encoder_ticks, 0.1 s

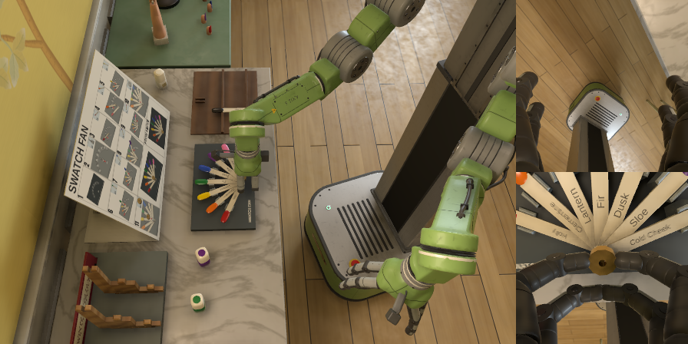R joints -20 8 32 54 142 114 -90, 517 -40 834, -1 0 -100, -31 -95 0, 19, tips 18 -16 130, 18 18 130, -18 5 129, -18 -5 129. L joints 38 -36 82 72 64 -144 150, 387 397 1014, 16 -2 -99, 61 -79 12, 126, tips 18 74 147, 18 -74 147, -18 -74 147, -18 74 147. Torso joints 794. Base. Camera 704 535 1898, -18 -48 -86, -95 32 2
1823,2135,2410,2659,3667,3348,1026,19,18,-16,130,18,18,130,-18,5,129,-18,-5,129,2477,1635,2981,2869,2775,413,3755,126,18,74,147,18,-74,147,-18,-74,147,-18,74,147,794,0,0,2048

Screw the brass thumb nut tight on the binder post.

1821,2130,2411,2665,3667,3344,1030,4,18,-2,122,18,-4,117,-18,-13,116,-18,14,115,2478,1635,2981,2869,2775,413,3755,126,18,74,147,18,-74,147,-18,-74,147,-18,74,147,794,0,0,2048
